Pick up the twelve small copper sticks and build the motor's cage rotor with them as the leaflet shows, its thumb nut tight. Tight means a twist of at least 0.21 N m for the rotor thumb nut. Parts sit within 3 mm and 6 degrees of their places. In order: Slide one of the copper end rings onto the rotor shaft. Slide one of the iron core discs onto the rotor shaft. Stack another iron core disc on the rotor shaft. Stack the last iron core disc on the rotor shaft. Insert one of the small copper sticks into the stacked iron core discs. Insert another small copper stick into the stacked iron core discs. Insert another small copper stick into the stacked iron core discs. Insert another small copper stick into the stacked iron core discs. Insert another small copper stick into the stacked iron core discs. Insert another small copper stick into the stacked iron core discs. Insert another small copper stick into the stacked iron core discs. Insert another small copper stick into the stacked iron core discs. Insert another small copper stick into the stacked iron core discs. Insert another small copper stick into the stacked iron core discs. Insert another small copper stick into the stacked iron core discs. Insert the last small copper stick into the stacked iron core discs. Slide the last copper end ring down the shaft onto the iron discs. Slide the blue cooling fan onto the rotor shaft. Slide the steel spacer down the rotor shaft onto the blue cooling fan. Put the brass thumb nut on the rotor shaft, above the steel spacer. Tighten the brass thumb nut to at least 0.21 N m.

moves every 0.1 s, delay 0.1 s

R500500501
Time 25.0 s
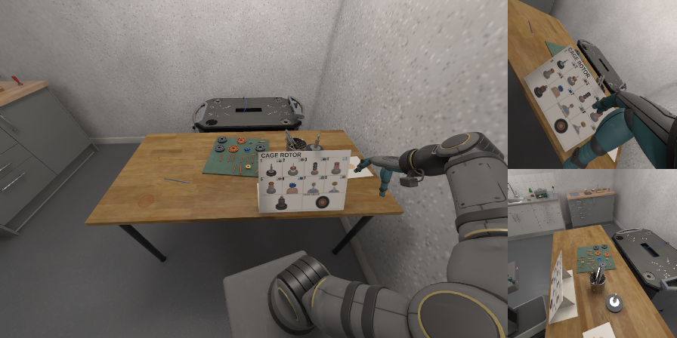C545 R588598336500600500470500595081t513490603i518589604m503590605e553556249

R500497501
R500490501e500491500
R500481501e500482500
R500471501e500473501
R500466501e499470501
R499467501e500470501
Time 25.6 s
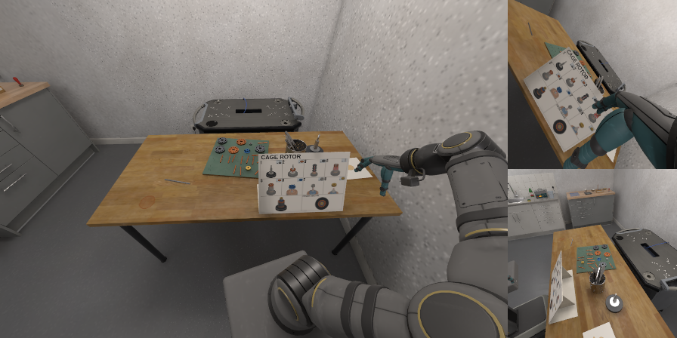C545 R590596333500600500471500596081t513490603i518589604m503590605e554554247

R499469501e500470500
R499474501e501470499
R500482501e501476499
hold
hold
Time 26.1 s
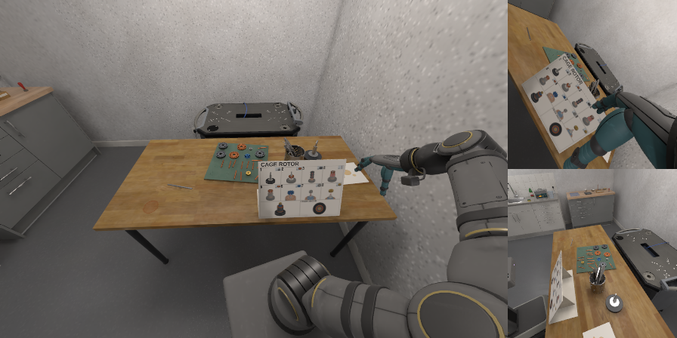C545 R586599335500600500470500595081t513490603i518589604m503590605e551557248

hold
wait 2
Rm500497500
Ri498500500m500480498
Ri496500500m501457483
Ri495500500m502453463
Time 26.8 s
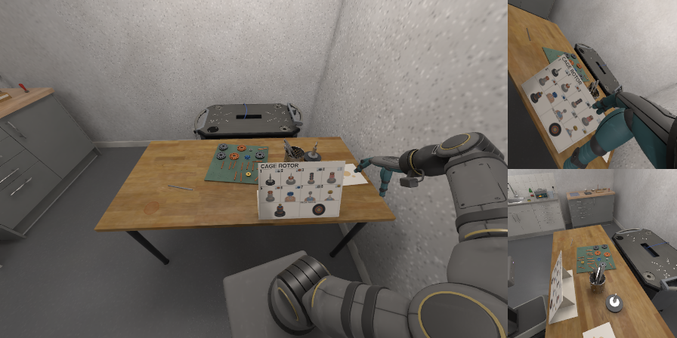C545 R589596334500600500470500595081t513490603i517589604m503578605e554555247

Rm501469463
Rm501488476
hold
Rm500499495
hold
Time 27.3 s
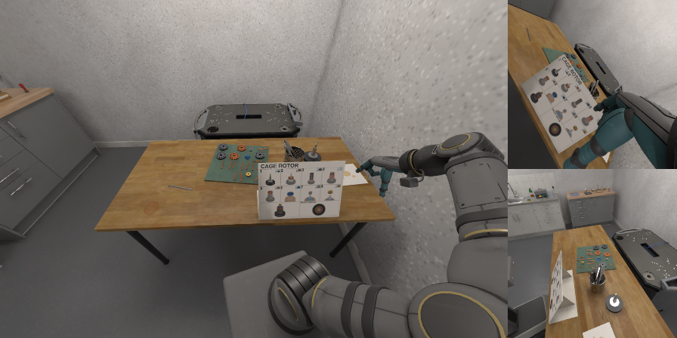C545 R589596334500600500470500595060t513490603i513587604m505537566e554555247

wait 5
R499500502
hold
hold
B501501499
B506505497
B515510492
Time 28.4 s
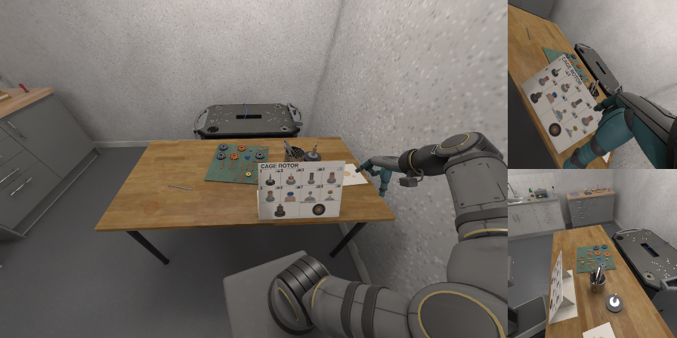C545 R589596334500600500470500595060t513490603i513587604m505537563e554555247

B525517487
B534523483
B541528479
B548532475
B554536472
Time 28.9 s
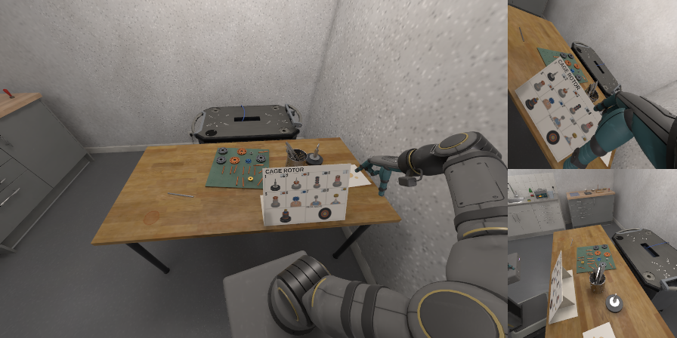C545 R584600338500600500471500596060t513490603i513587604m505537563e546558253

B558539471
B560540470
B560540469
B560540469
B557539470
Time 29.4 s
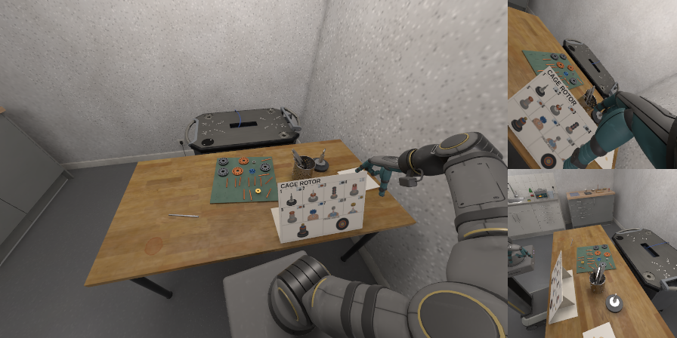C546 R581599339500600500472500596060t513490603i513587604m505537563e542557254

B553536472
B548532475
R502500501 B541527479
B533522483
B524517488
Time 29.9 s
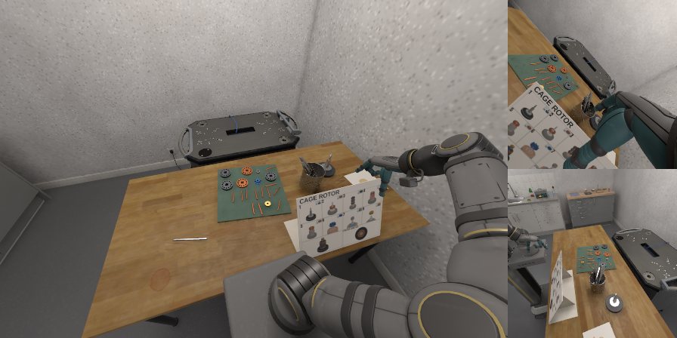C545 R585595341500600500471500596060t513490603i513587604m505537563e549554254

B515511492
B507504497
B510500500
B522499501
B537500500
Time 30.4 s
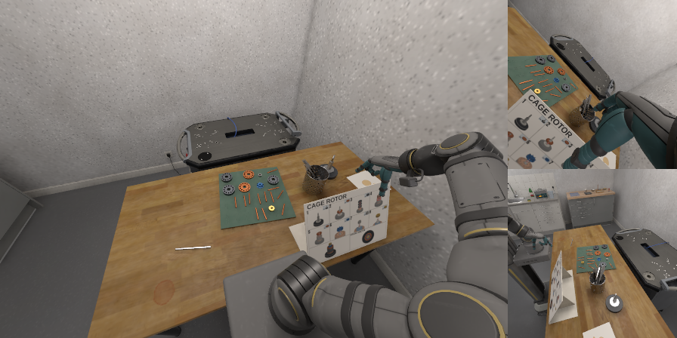C545 R586598342500600501470499595060t513490603i513587604m505537563e551556257

B550500500
B559500500
B564500500
B566500500
B564500500
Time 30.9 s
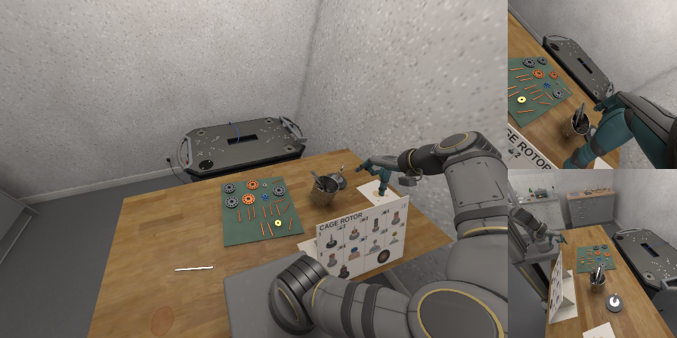C545 R587597343500600500469500595060t513490603i513587604m505537563e551555259

B558500500
B549500500
B537500500
B522500500
hold
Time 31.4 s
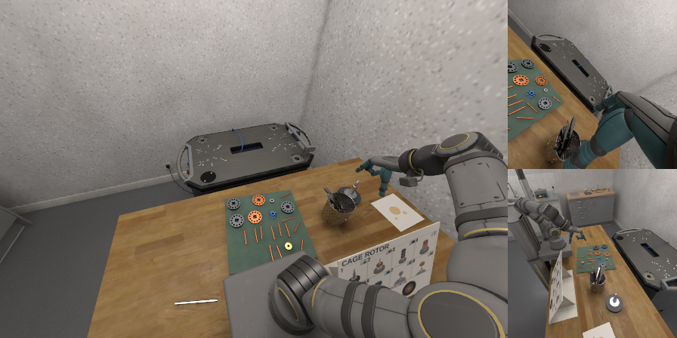C545 R587598338500600500470500595060t513490603i513587604m505537563e552556251

hold
hold
hold
hold
R502494506500503497500
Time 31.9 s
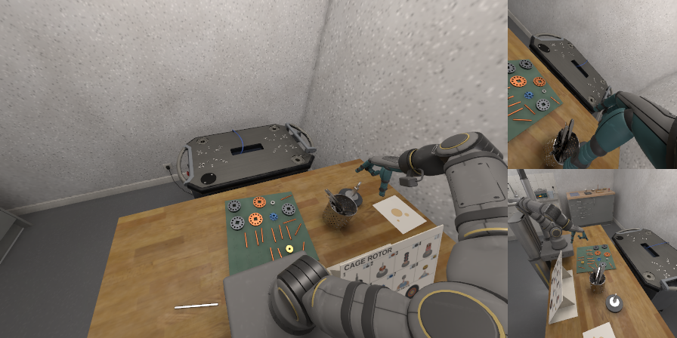C546 R589599333500600500470500595060t513490603i513587604m505537563e554557246

R505487510500506493500
R509478518500511488500
R511472524500514485500
R512468531501517482500
R512467536502518480500
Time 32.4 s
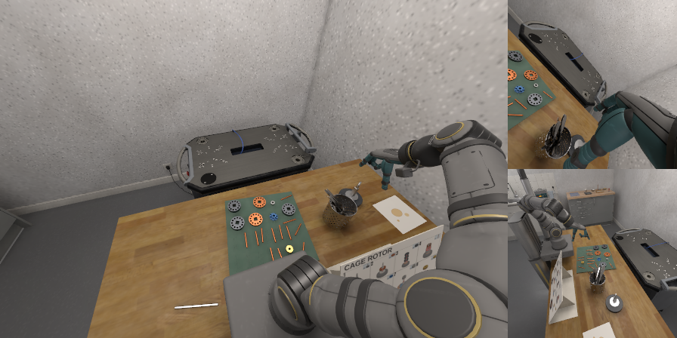C546 R592593338511599500481503598060t513490603i513587604m505537563e549554251

R510468542503518479500
R508470548504517478500
R503475557507514478500
R498481566509512478500
R490492572511507480500
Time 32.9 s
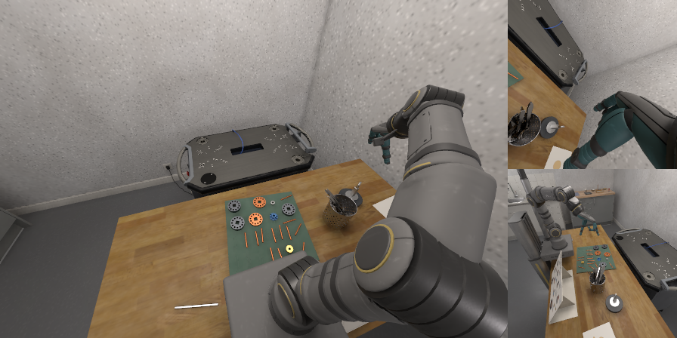C546 R596581354537593498504500600060t513490603i513587604m505537563e539549265

R484503574512503483500
R476517571512498488500
R469529565511494493500
R464540556509492498500
R460548547506490503500
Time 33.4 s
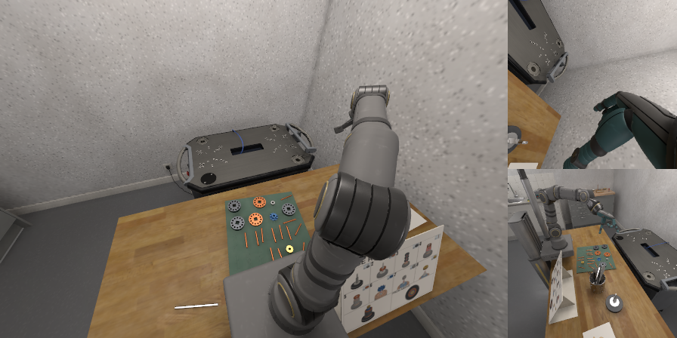C546 R589584381553584510504486599060t513489603i513587604m505537563e532550280

R458554538504490507500
R457559531502489510500
R456561526501488512500
R456563521500488514500
R456563517498488516500
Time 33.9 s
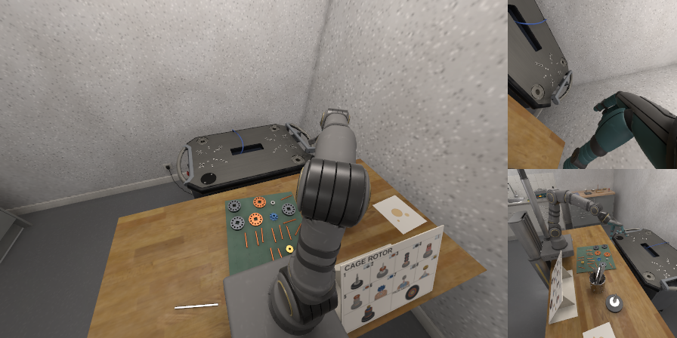C546 R573605395543588520492481598060t513489603i513587604m505537563e530552289

R456564513497488517500
R455563509496489518500
R455564505495489519500
R454563501494490520500
R454564498493490520500
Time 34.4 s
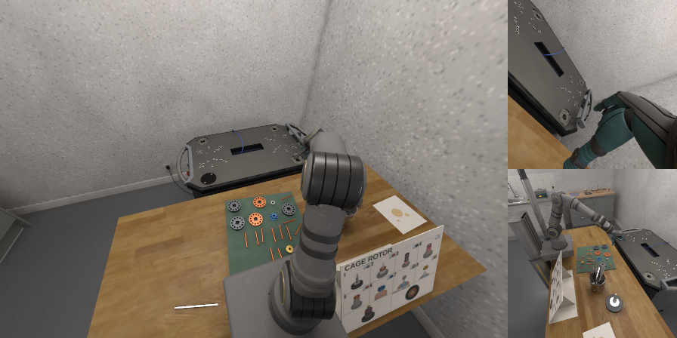C546 R556629399520596520482483597060t513489603i513587604m505537563e536556297

R454563494493491521500e522517525
R454563491492492522500e521520526
R455562486490493522500e521522526
R455561483489493523500e521525527
R455560480488493523500
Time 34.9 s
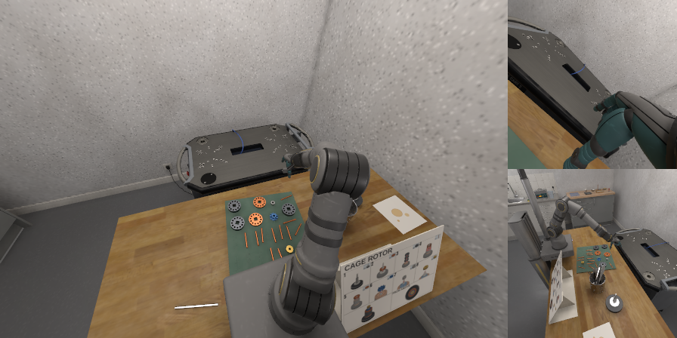C546 R537654396491599510475488596060t513489603i513587604m505537563e544563307

R456560478488493523500
R457559476488494522500
R459556477488495521500
R465547479490495518500
R472537484492496515500
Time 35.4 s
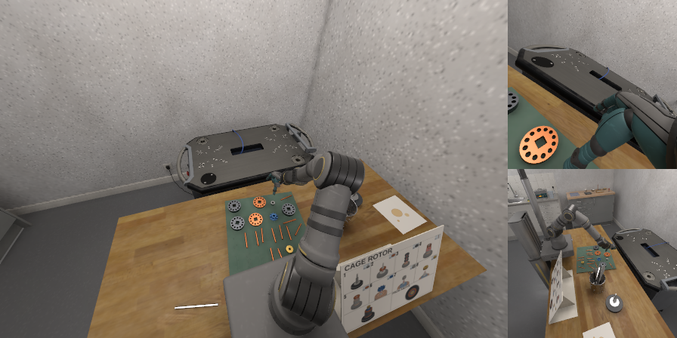C546 R520676387463593493470495595060t513489603i513587604m505537563e550576318

R482524489
R491513494497499505500
hold
R499501499
hold
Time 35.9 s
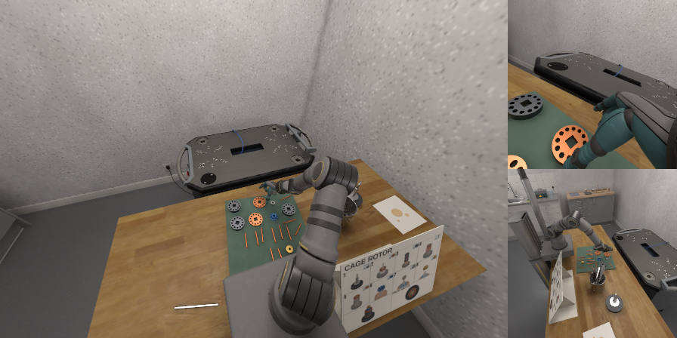C546 R514684383454588487468497595060t513489603i513587604m505537563e552581320

hold
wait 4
R497508499
R494516498500499500500
R490525497
R489530497
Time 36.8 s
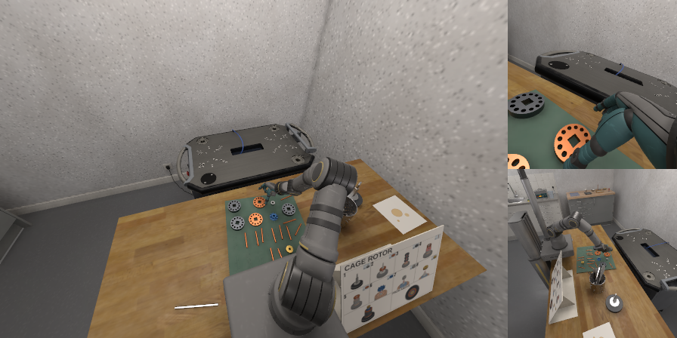C546 R513687383454588486467497594060t513489603i513587604m505537563e553584322

R490532497
R493531497
R497526498
R499521499
R500513500
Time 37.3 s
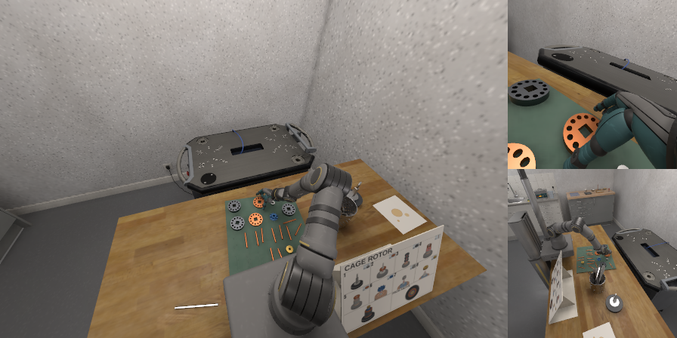C546 R510698382454588486467498594060t513489603i513587604m505537563e554592325

hold
hold
hold
hold
Rt499505501i500495501
hold
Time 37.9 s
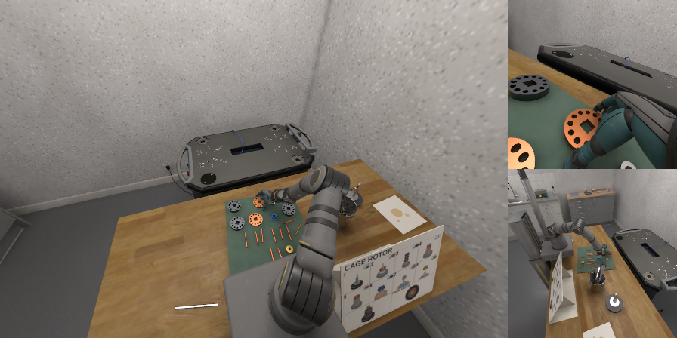C546 R510700382454588486467498594060t513489603i513586605m505537563e554594326

Ri500495500
R499501500t499510501i500503499
hold
hold
Rt499509501
Rt499508501
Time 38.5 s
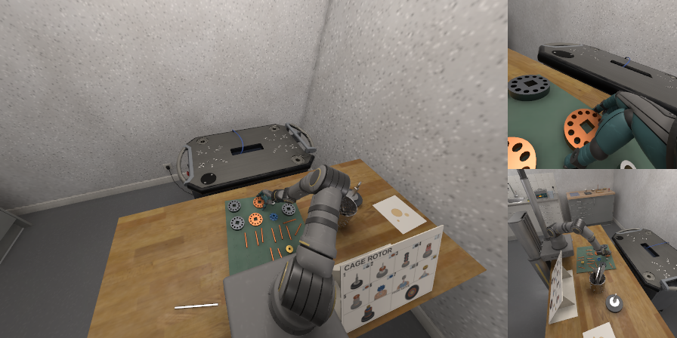C546 R510700382454588486467498594053t514494604i513583606m505537563e554593326

Rt498508501
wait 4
Rt499504501
Rt499513502i500493502m500500499
Rt499522501i500484502m500500497
Rt500530500i501477502
Rm500500497
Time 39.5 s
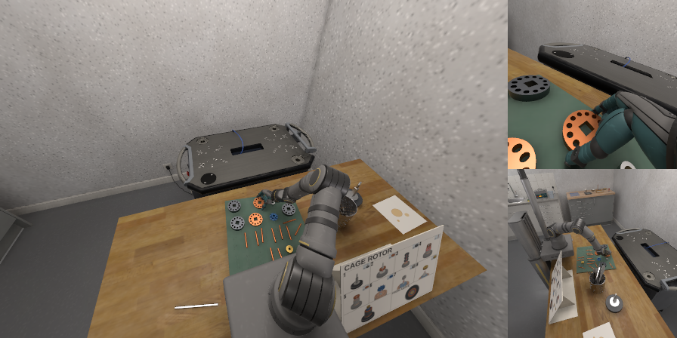C546 R510699382454588486467498594046t515498605i513576607m505537560e554593326

Rm500500497
hold
R499501500m500500497
R499497500
R500490501
R500481501m500500498
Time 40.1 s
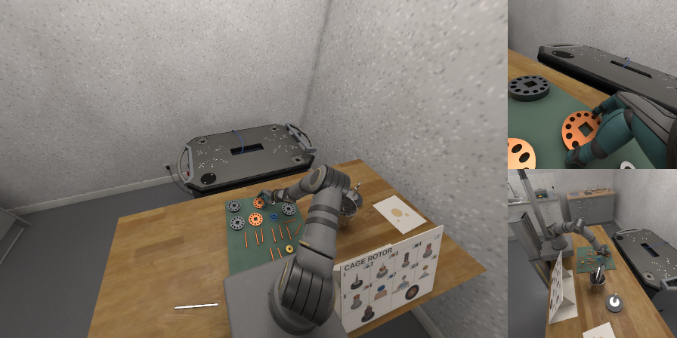C546 R510699382454588486467498594045t514498604i513575607m505537556e554593326

R506469500500501501500
R516458497500504500500t501525499i500485500m500500498
R530453493500508500500t502535490i503474488m500501498
R544450489500512500500t502531490i503474487
R546458489500512500500t499493501i499495498m500499509
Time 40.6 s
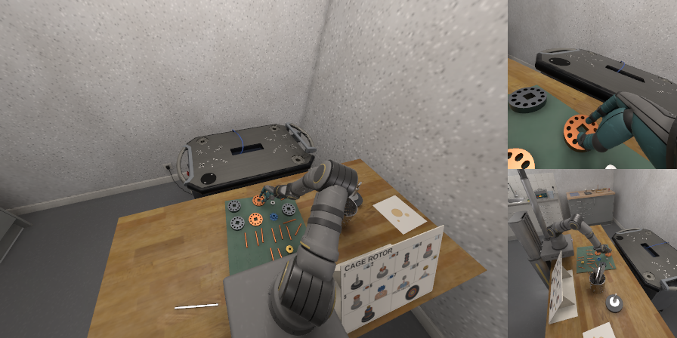C546 R515686381454588489471497596000t514534601i516544605m505538554e555580318

R533472492t499489504i498502502m500499509
R518486495t499494503i498502502
Rt500500502i500498501
Rt500505500i500496500
Rt500505500
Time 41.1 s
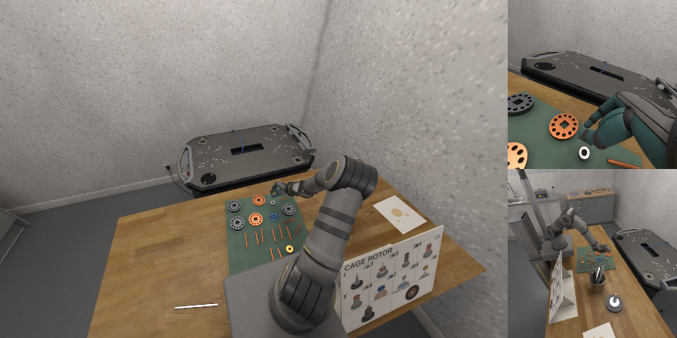C546 R525677379453588493480497598000t513529605i514546606m505537562e556574313

Rt500503500i500499500
R497503502500499500500t500495500i499509500
R494506505500497500500t500489500i499516501
R491510508500495500500t500484500i499519500
R489511510499494500500t500481500i499520500
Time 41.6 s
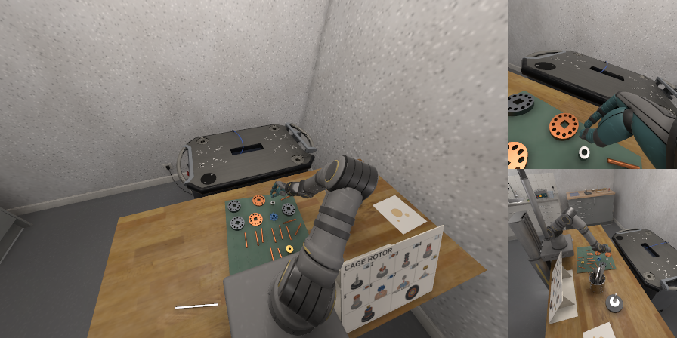C546 R524678379453588492479497598007t513526605i513553606m505537562e556575314

R489512510499494500500t500481500i500519499
R488512511499494500500t500481499i500519499
R489512511500494500500t500482500i500516500
R488513511500494500500t500483499i500514499
R488512510500494500500i500510498
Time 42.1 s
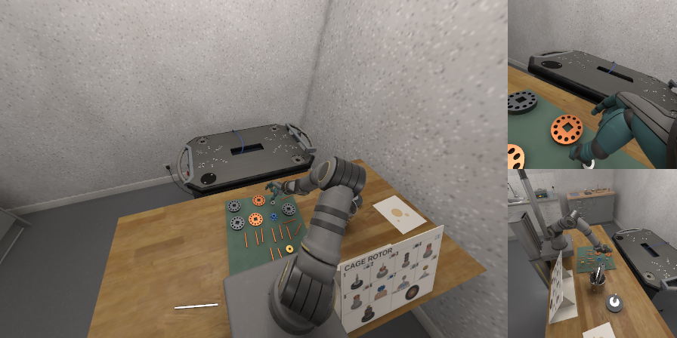C546 R520683383454588488471498596050t513497605i513582606m505537562e554581319

R488512510500494500500
R488512510499494499500
R489512510499494499500
R491510508
R494506505500497500500
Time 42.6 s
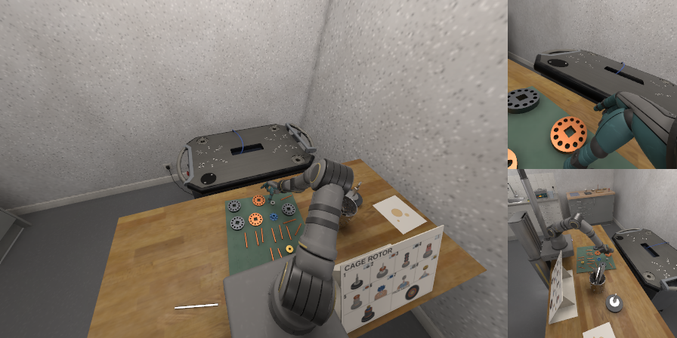C546 R516688386455588483463499593060t513490603i513588604m505537562e551586324

hold
hold
hold
hold
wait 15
R492506497
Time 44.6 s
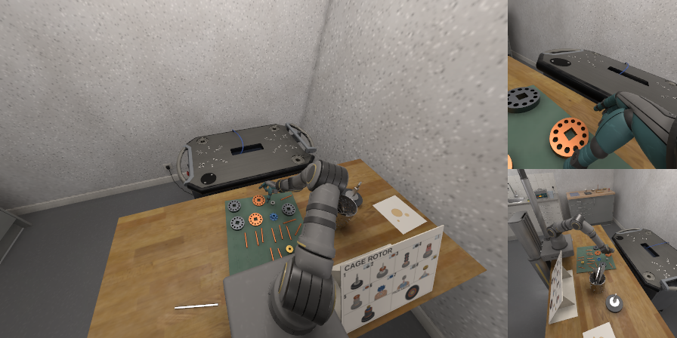C546 R515689387455588482461499592060t513490603i513588604m505537562e551587325

R485513494
R481522492
R483527493
R489527495
R494524498
